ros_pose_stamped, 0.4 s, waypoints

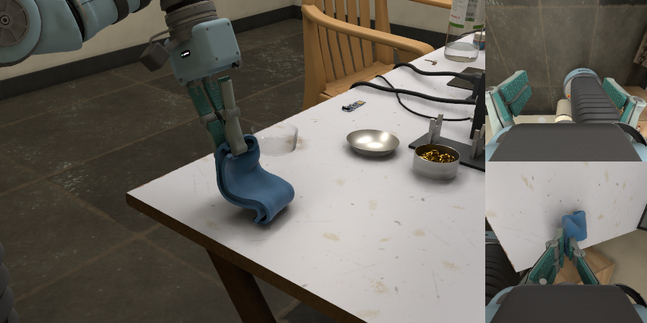R 392 -392 76, -3 -44 -90, -5 -90 44, 6. L 552 212 261, 0 0 -100, 0 -100 0, 120. Camera -106 -857 395, 66 59 -45, 67 -74 0
right_pose: {position: {x: 0.3917, y: -0.3923, z: 0.0765}, orientation: {x: 0.974, y: -0.029, z: -0.007, w: 0.226}}
right_gripper: {position: 0.0056}
left_pose: {position: {x: 0.5521, y: 0.2120, z: 0.2608}, orientation: {x: -1.000, y: 0.000, z: 0.000, w: 0.001}}
left_gripper: {position: 0.1200}

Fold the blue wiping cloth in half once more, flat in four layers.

right_pose: {position: {x: 0.3922, y: -0.3593, z: 0.0480}, orientation: {x: 0.957, y: -0.028, z: -0.008, w: 0.290}}
right_gripper: {position: 0.0050}
left_pose: {position: {x: 0.5520, y: 0.2120, z: 0.2608}, orientation: {x: -1.000, y: 0.000, z: 0.000, w: 0.000}}
